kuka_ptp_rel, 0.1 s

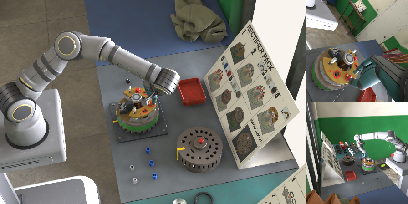R joints 159 -50 119 76 68 107 -142, 495 -23 123, 5 2 -100, -24 97 1, 9, tips 13 24 104, 13 54 105, 5 36 62. Torso joints 494. Base. Camera 315 -1001 1279, 12 64 -76, 98 -21 -2

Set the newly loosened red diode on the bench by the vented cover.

PTP_REL {A1 0.06, A2 -0.32, A3 0.16, A4 0.10, A5 0.16, A6 -0.28, A7 -0.22}
